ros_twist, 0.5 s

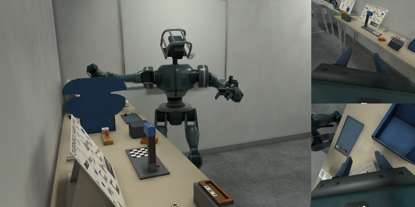R 290 -505 200, 0 38 -92, 89 -42 -17, 68. L 442 286 194, 81 -51 -30, -53 -85 0, 65. Base. Camera 2053 -47 526, -97 -6 -22, -5 100 -3

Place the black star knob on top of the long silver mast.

right_twist: {linear: {x: -0.041, y: -0.267, z: -0.011}, angular: {x: -0.35, y: 0.08, z: -0.33}}
right_gripper: {position: 0.068}
left_twist: {linear: {x: 0.000, y: 0.000, z: 0.000}, angular: {x: 0.00, y: 0.00, z: 0.00}}
left_gripper: {position: 0.065}
cmd_vel: {linear: {x: 0.000, y: 0.000}, angular: {z: 0.000}}
